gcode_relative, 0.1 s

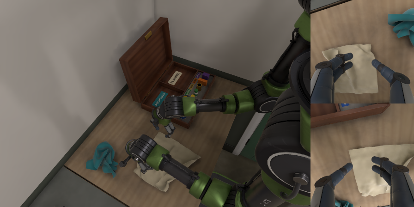R 449 -16 82, -7 1 -100, -99 10 7, 44, tips 0 -31 146, 12 30 147, -12 30 147. L 458 176 82, -6 2 -100, 95 -30 -7, 44, tips 0 31 145, 12 -30 147, -12 -30 147. Base. Camera 190 446 983, 33 -52 -79, -87 -50 -3

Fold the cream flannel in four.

T1 G91 G1 X-0.5 Y0.0 Z-6.3 A0.0 B0.0 C0.0 S44.1
T2 G91 G1 X-1.9 Y0.5 Z-6.2
